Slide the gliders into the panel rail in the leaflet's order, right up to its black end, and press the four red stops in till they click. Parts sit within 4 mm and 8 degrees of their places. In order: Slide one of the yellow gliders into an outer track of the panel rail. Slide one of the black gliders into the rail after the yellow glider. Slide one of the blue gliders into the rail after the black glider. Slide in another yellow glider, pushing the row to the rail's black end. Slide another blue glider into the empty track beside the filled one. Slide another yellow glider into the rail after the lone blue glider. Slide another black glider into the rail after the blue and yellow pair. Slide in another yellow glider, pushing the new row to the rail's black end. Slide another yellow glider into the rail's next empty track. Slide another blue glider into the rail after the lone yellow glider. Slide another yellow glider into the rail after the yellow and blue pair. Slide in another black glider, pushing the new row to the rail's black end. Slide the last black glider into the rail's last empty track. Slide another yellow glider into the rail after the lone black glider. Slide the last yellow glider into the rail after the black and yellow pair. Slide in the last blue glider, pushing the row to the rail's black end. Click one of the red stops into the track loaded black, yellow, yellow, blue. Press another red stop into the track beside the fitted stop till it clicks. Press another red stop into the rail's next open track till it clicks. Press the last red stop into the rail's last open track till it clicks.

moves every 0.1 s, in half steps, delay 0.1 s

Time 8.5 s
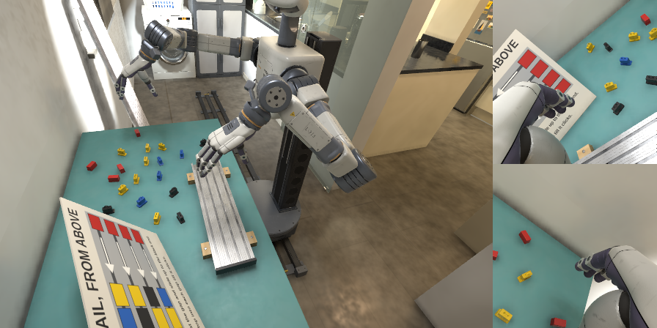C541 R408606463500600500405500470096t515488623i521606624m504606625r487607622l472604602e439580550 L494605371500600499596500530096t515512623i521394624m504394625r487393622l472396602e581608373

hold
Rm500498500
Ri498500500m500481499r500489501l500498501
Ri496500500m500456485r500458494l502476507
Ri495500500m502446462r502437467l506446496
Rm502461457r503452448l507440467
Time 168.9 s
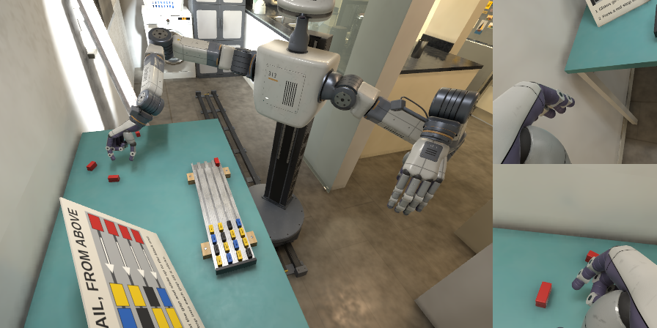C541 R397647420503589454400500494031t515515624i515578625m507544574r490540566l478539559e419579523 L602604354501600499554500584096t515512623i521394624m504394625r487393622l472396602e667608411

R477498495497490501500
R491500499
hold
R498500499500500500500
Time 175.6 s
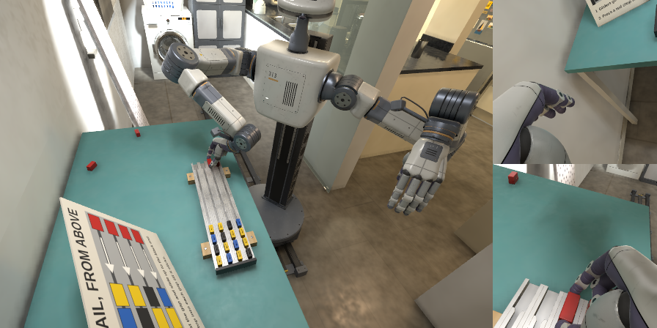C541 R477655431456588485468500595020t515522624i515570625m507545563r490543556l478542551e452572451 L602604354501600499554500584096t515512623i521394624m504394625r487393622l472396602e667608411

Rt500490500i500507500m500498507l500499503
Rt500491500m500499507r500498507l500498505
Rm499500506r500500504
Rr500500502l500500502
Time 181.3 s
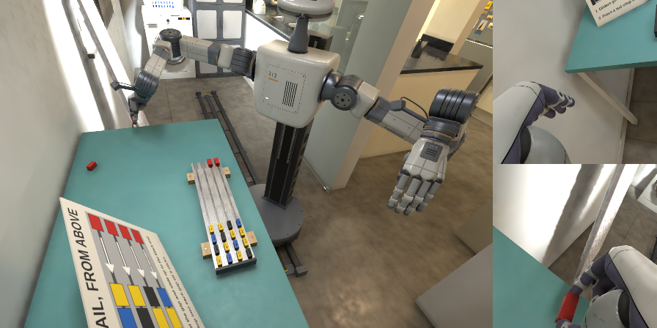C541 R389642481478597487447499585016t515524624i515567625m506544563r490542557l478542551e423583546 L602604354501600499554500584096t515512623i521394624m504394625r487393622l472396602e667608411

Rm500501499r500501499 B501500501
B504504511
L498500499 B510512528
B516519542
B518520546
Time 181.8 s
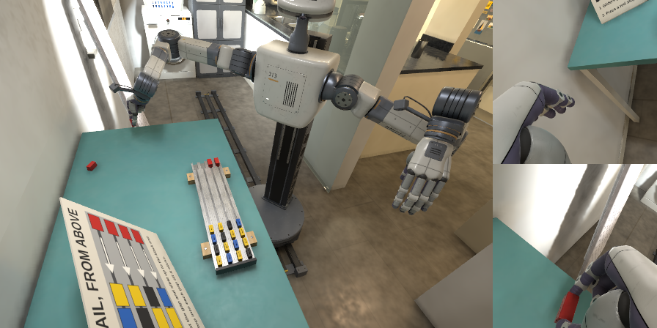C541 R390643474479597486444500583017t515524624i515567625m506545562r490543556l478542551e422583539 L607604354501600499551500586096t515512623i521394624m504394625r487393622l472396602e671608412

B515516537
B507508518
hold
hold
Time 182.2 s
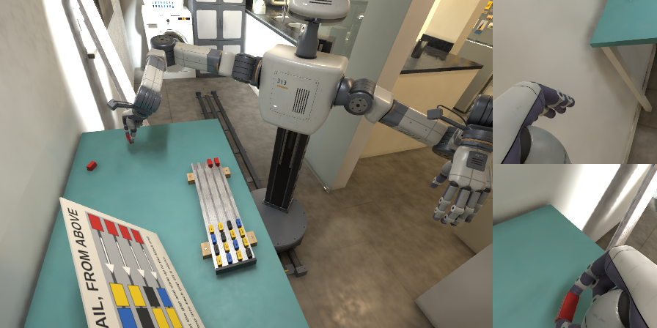C541 R398642446479597485436499577017t515524624i515567625m506545562r490543556l478542551e422583516 L626605348500600500542500591096t515512623i521394624m504394625r487393622l472396602e682608416

hold
R500500496
hold
hold
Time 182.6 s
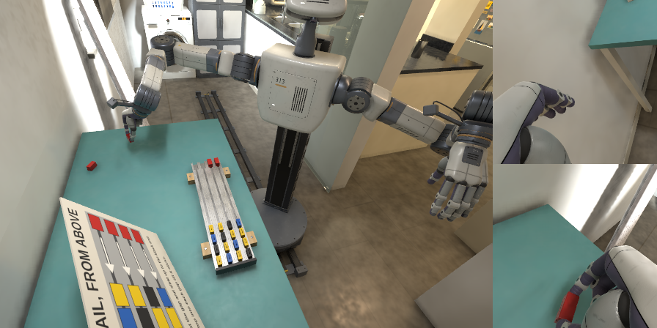C541 R397642449480597484436499577017t515524624i515567625m506545562r490543556l478542551e422583517 L624604350501600499543500590096t515512623i521394624m504394625r487393622l472396602e681608416

L498498503
hold
hold
hold
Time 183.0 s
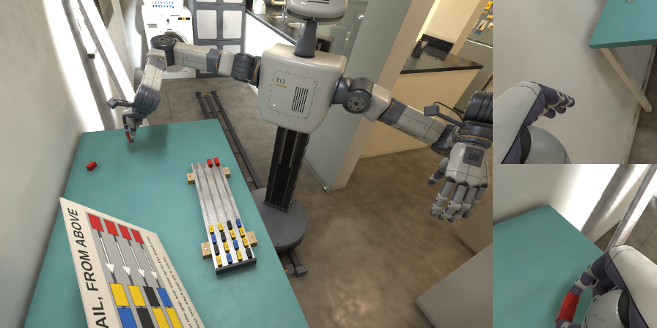C541 R397642449480597484436499577017t515524624i515567625m506545562r490543556l478542551e422583517 L624604350501600499543500590096t515512623i521394624m504394625r487393622l472396602e681608416

R512500496500502500500
R529500492500504500500
R558500482500508500500
R584500475500512500500
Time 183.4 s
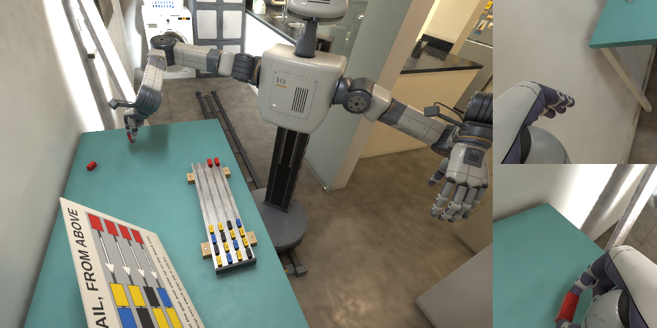C541 R399642448480597484437499578017t515524624i515567625m506545562r490543556l478542551e421583516 L624604350501600499543500590096t515512623i521394624m504394625r487393622l472396602e681608416

R606498467500516500500
R616496466500518500500e497478411
R624496464501518498500e500472401
R627498463501518498500e509458390
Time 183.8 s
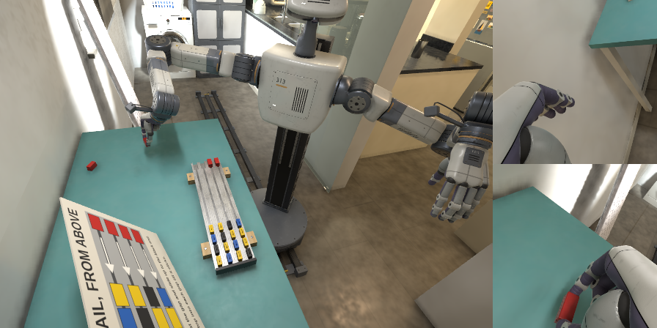C541 R417642442478596486445499584017t515524624i515567625m506545562r490543556l478542551e420580503 L624604350501600499543500590096t515512623i521394624m504394625r487393622l472396602e681608416

R627500463501518498500e521448379
R622498463501520498500e530450380
R625500462501520498500e542450376
R624504464501520498500e550462378
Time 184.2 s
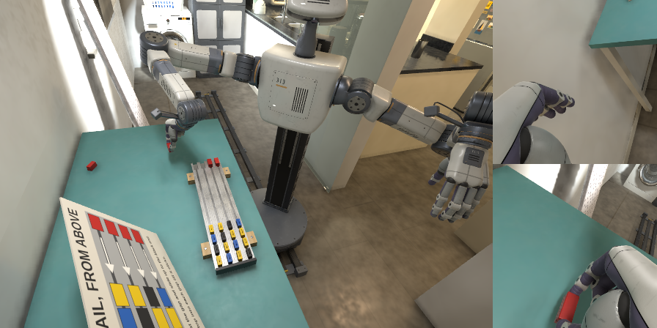C541 R442642436476596489455499590017t515524624i515567625m506545562r490543556l478542551e424571481 L624604350501600499543500590096t515512623i521394624m504394625r487393622l472396602e681608415

R613512469501516498500e552478391
R597522476499514497500
R572534483499510497500
R544538490499508497500
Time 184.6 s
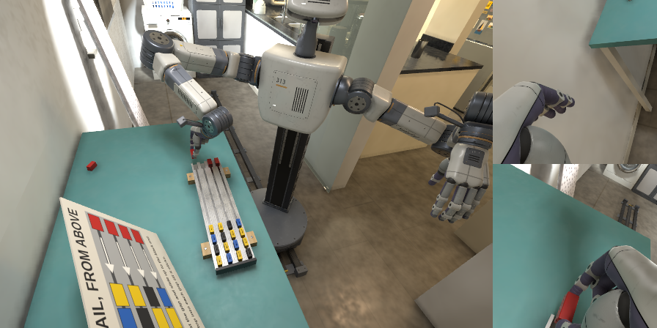C541 R464644430475596492466499594017t515524624i515567625m506545562r490543556l478542551e433566459 L624605350501600499543500590096t515512623i521394624m504394625r487393622l472396602e681608415

R519536496
R508528498
R501516498
hold
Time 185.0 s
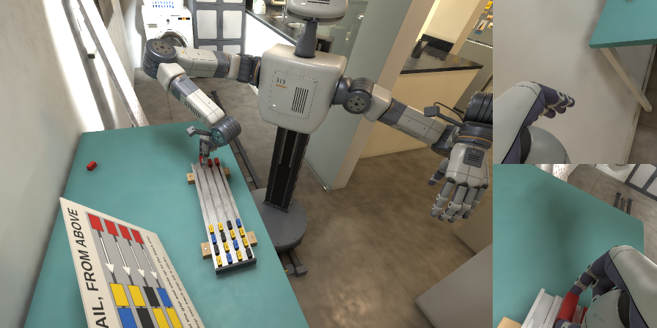C541 R470650428475597493469499595017t515524624i515567625m506545562r490543556l478542551e436570453 L624605350501600499543500590096t515512623i521394624m504394625r487393622l472396602e681608415

hold
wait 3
R502500501
hold
hold
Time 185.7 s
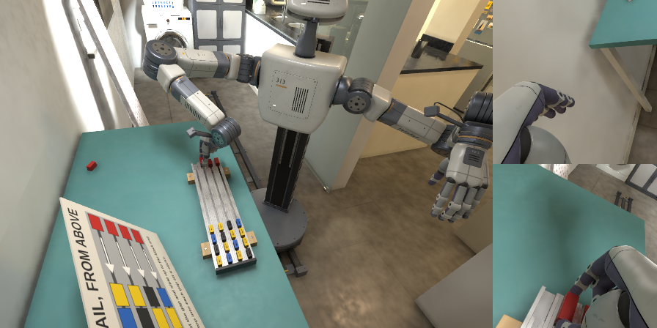C541 R470651428476597493469499595017t515524624i515567625m506545562r490543556l478542551e436571453 L624604350501600499543500590096t515512623i521394624m504394625r487393622l472396602e681608415

hold
R502500501
R503502502
R505506503
R503510502
R502512501
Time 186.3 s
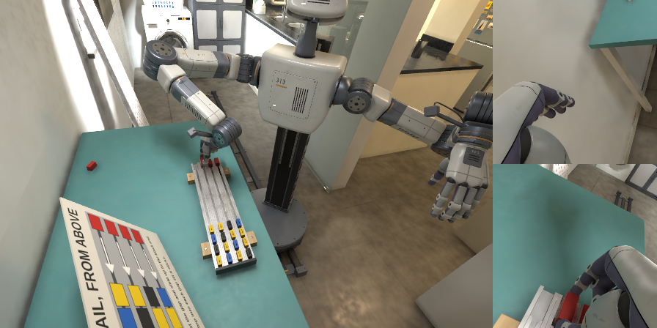C541 R470652429476597493469499595017t515524624i515567625m506545562r490543556l478542551e436571453 L624604350501600499543500590096t515512623i521394624m504394625r487393622l472396602e681608415

R501514498
R501516498
R500518500
R500518500
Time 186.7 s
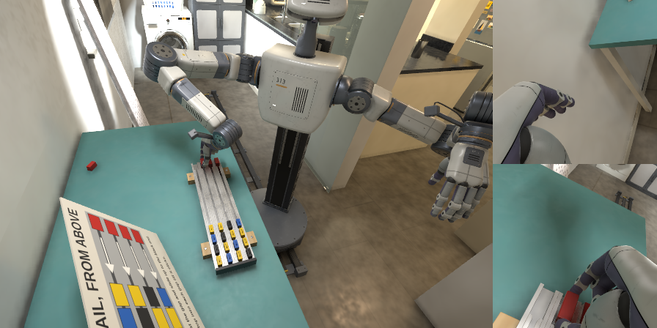C541 R470653429475597493469499595017t516524624i515567625m506545562r490543556l478542551e436572452 L624604350501600499543500590096t515512623i521394624m504394625r487393622l472396602e681608415

R502518501
hold
hold
R500506500
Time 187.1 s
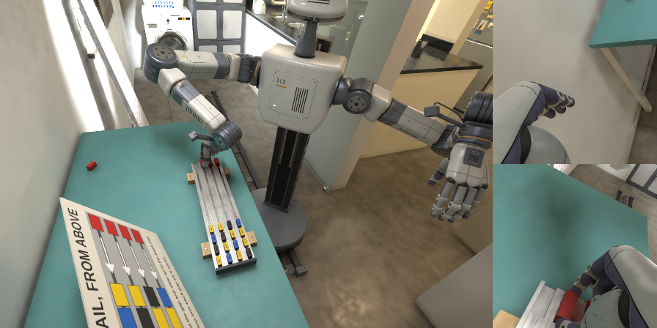C541 R471655429476597492469500595014t517526624i515566625m506545562r490543556l478542551e436573452 L624605350501600499543500590096t515512623i521394624m504394625r487393622l472396602e681608415

hold
hold
R500504500t498514496i503483495
R500502500t498510498i502487497
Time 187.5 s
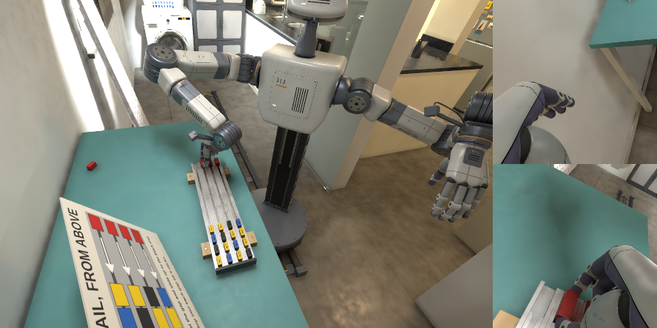C541 R471655429476597492469500595016t517526624i515568626m506545562r490543556l478542551e436573452 L624604350501600499543500590096t515512623i521394624m504394625r487393622l472396602e681608415

Rt499504499i500495499
Rt500499500i499501500
R501502498t500498500i500503500
Rt500495500i500504500
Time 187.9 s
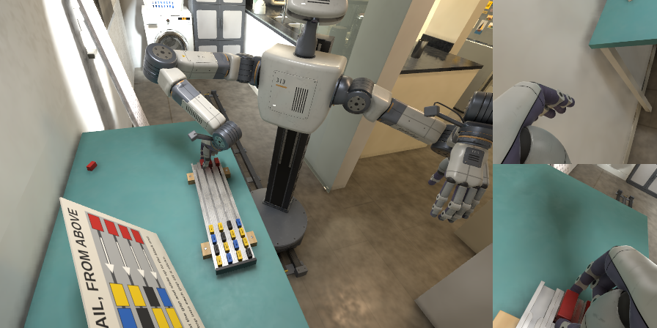C541 R470655429476597492469500595018t516524624i515570626m506545562r490543556l478542551e436573452 L624604350501600499543500590096t515512623i521394624m504394625r487393622l472396602e681608415

Rt499489500i500509499m500499505r500500503l500499504
Rt498488500m500498507r500499504l500499503
Rt498489501i500504500m500499508r500498507l501498505
Rt498492500m500500506r500499504l500500503
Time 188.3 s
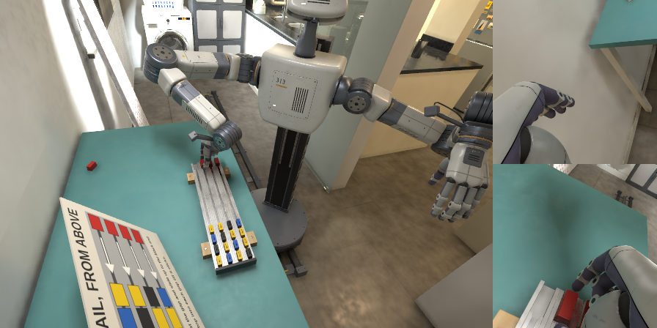C541 R471655429476597493469499595029t516517624i515578625m506544567r490542559l478541553e436573452 L624604350501600499543500590096t515512623i521394624m504394625r487393622l472396602e681608415

Rt498494500m500500504r500501503l500500503
R500500500m500500503r500500502l500500502
R500496500t498498500r500500502
R500490500t499505501i500493500r500499502l501499502
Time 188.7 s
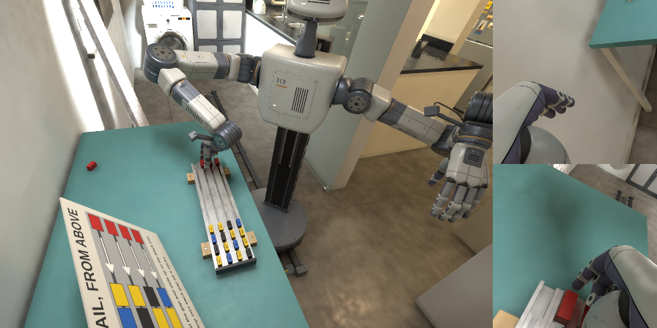C541 R471655429476597493469500595036t515510624i515579626m506543573r490542564l478540557e436573452 L624604350501600499543500590096t515512623i521394624m504394625r487393622l472396602e681608415

R498478499t501513501i501487500r500499502l501499502
R498468499t501505500i500494500
R498466499t501504500i500494500
R501472498t500505500i500494500
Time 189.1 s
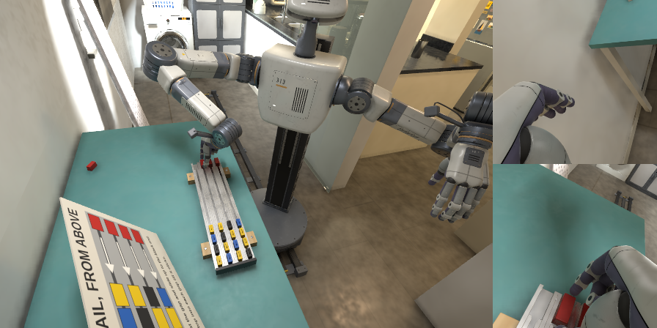C541 R470651429476597493469499595023t515518625i515569626m506543574r490540566l479539560e436571453 L624604350501600499543500590096t515512623i521394624m504394625r487393622l472396602e681608415

R499488497t500504500
R499504497t500506500i501493500
R498512499t500506500i501493500
R498510499t500506500i501493500
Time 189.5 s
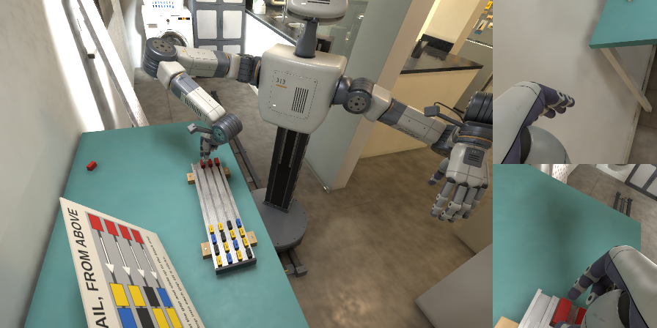C541 R470648428476597493469499595016t515522625i516563626m506543574r490540566l479539560e436570453 L624604350501600499543500590096t515512623i521394624m504394625r487393622l472396602e681608415

R498508499t500506500i500493500
R500508500t500506500i501493500
R500508500t500506499i501494499
R500508500t500507499
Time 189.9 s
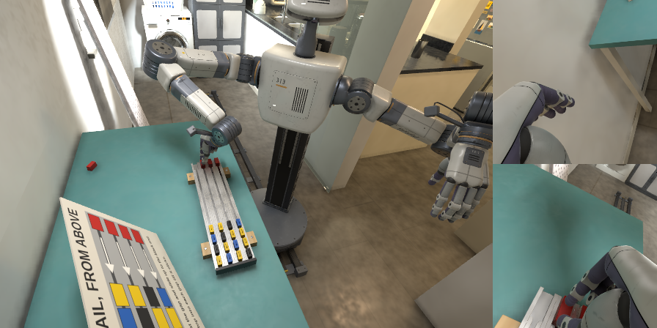C541 R470650428476597493469499595004t515530625i516554626m506543574r490540566l479539560e436571453 L624604350501600499543500590096t515512623i521394624m504394625r487393622l472396602e681608415

R500508500t500506500
R500508500
R500506500t500505500
R499506502t500507499
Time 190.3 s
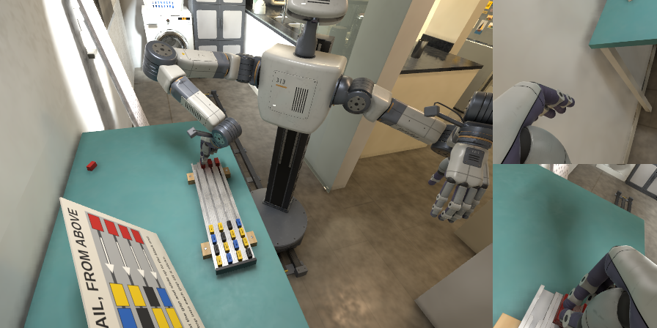C541 R470651428476597493469499595000t515536625i517549625m506543574r490540566l479539560e436572453 L624604350501600499543500590096t515512623i521394624m504394625r487393622l472396602e681608415

Rt500504499
Rt500506498i500495499m500500499r500500499l500500499
Rt500508497i501493498m500500497r500500497l501500497
Rt500509497
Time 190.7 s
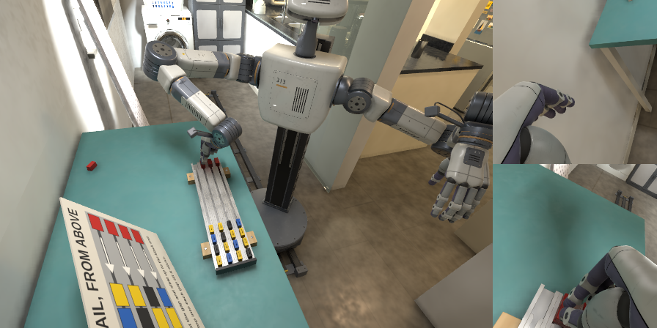C541 R470651428476597492469500595000t516537625i517550625m506543574r490540566l479539559e436572453 L624605350501600499543500590096t515512623i521394624m504394625r487393622l472396602e681608416

Rm500500497r500500497l501500497
Rm500500497r500500497l500500497
R496500502m500500497r500500497
R496494502t500506498i500497499r500500499
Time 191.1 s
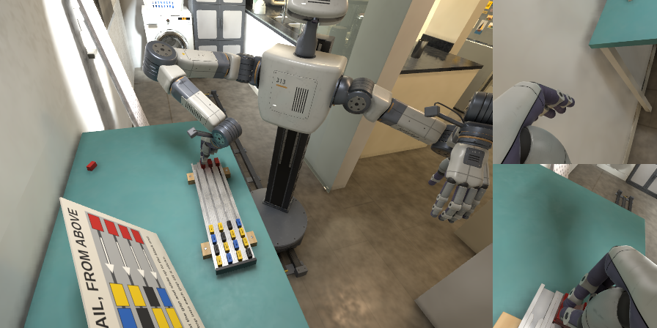C541 R470651428476597492469500595000t516538625i517549625m506544570r490540562l479539555e436572453 L624605350501600499543500590096t515512623i521394624m504394625r487393622l472396602e681608416

R499488502t500494500i499510502m500500502r500500502l501500502
R494482499499502502500t500481500i498523501m500500505l500500503
R482478498499504502500t500478500i498527500m500500505r500500502
R454476497500506504500r500500502l500500502e486482529
